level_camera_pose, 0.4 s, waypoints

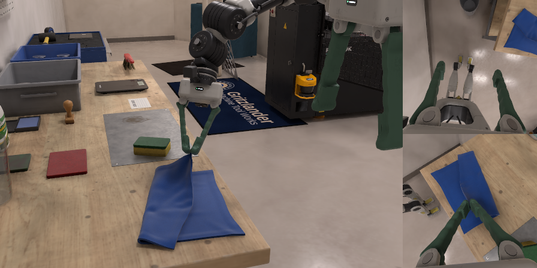R -26 390 874, -17 82 -54, -98 -7 20, 2. L 189 175 482, 0 100 0, -27 0 96, 124. Camera 490, 0 37 93, 100 1 0
R493598469483582446402493520002 L547544370500600500473500596124

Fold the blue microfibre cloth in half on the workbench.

R493598469483582446402493520000
